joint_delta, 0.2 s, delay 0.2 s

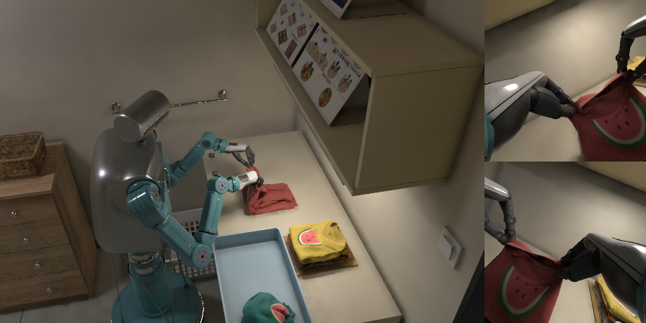R joints 35 12 -43 123 -6 -71 52, 529 -4 160, 46 37 -81, 86 3 50, 1, tips 15 36 126, 22 51 126, 4 52 126. L joints 19 5 -5 130 19 -70 12, 533 139 160, 45 -38 -81, -86 4 -50, 0, tips 15 -38 126, 22 -51 126, 4 -50 126. Torso joints 262. Base. Camera 215 -1434 1378, 14 79 -60, 98 -20 -3

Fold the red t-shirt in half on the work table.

R500500500499500500500499t501522492i498487495m501493496 L500500500499500500500500t502479493i498513495m501506497 B506500500
